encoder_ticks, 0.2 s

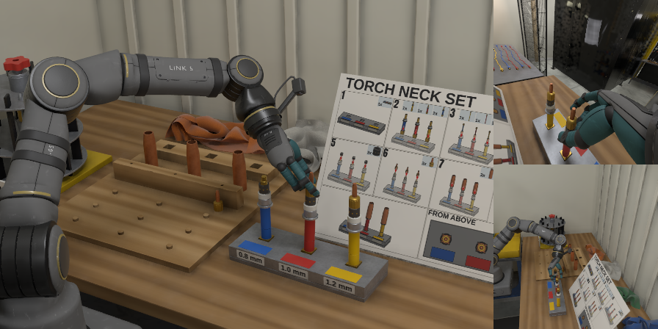R joints -31 45 -67 85 -7 74 140, 455 -246 152, 25 -49 -83, -90 -44 -1, 21, tips 15 16 105, 23 68 104, 4 32 88. Torso joints 470. Base. Camera -610 -789 792, 76 47 -45, 51 -86 -5
1691,2566,1287,3013,1966,2889,3645,21,15,16,105,23,68,104,4,32,88,470,0,0,2048

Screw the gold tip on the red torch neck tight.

1481,2351,1175,3310,1762,2518,3496,22,15,16,105,20,68,105,4,32,88,470,0,0,2048
